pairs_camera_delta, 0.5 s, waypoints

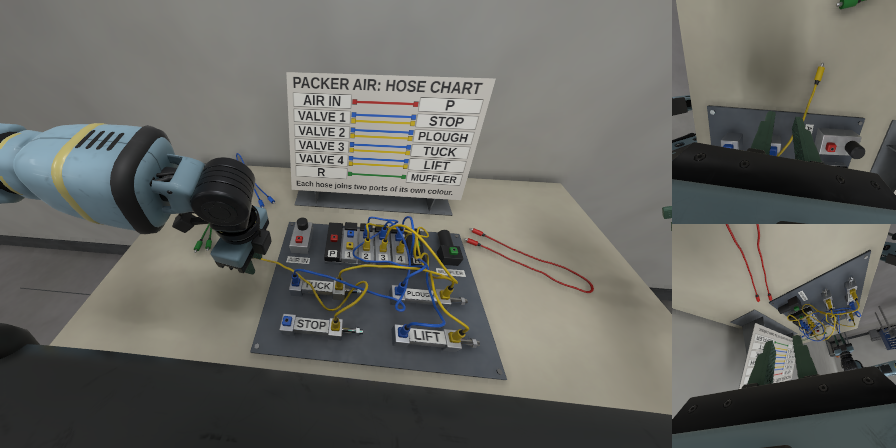R 551 -8 360, -67 19 72, -43 69 -58, 25. L -175 79 474, -12 59 80, 21 -77 60, 26. Base. Head 5 50. Camera 522, 0 -64 -76

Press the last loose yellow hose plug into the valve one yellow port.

R: position x=+0 y=+0 z=+0 | L: position x=-54 y=-39 z=+65 rotation rx=+6.5 ry=-23.5 rz=+23.8 | base forward=+0 left=+0 turn_left=+0.0
